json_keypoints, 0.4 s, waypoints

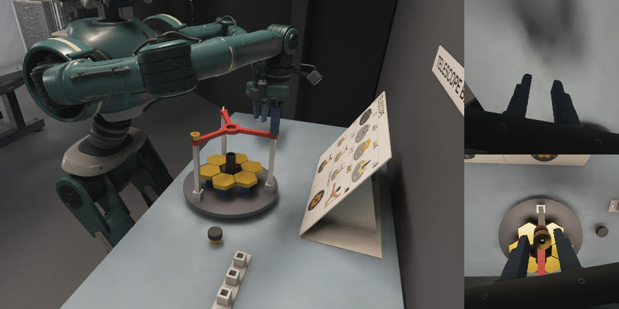R 478 -12 1036, 1 -1 -100, 23 -97 2, 33. L 358 318 910, 0 0 -100, 87 -50 0, 28. Base. Camera 622 -753 1382, -28 82 -50, 94 33 1
{"right": {"points": [476.1, -9.9, 1155.7, 471.6, 14.3, 1035.2, 484.1, -37.7, 1036.2]}, "left": {"points": [357.9, 317.8, 1030.4, 378.7, 305.9, 910.4, 336.7, 329.9, 910.5]}, "base": [0.0, 0.0, 0.000]}

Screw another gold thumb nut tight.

{"right": {"points": [476.7, -9.6, 1156.0, 456.7, 4.2, 1035.5, 499.8, -27.4, 1036.5]}, "left": {"points": [358.1, 318.0, 1030.7, 378.9, 306.2, 910.7, 337.0, 330.1, 910.8]}, "base": [0.0, 0.1, 0.000]}
